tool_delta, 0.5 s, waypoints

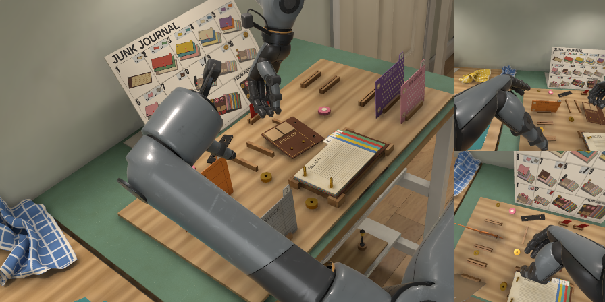R 5 611 925, 11 71 -69, -51 64 58, 25, tips 17 26 123, 25 68 124, 6 68 124, -14 68 121. L -122 494 649, 34 79 51, 90 -12 -41, 96, tips 17 13 122, 29 -106 123, 6 -107 125, -18 -107 121. Base. Camera 1581, -9 61 79, 99 14 0

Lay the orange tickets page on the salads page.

R622521548443507461504t500499500i500502500m500502500r500502500 L500500500 B500500500
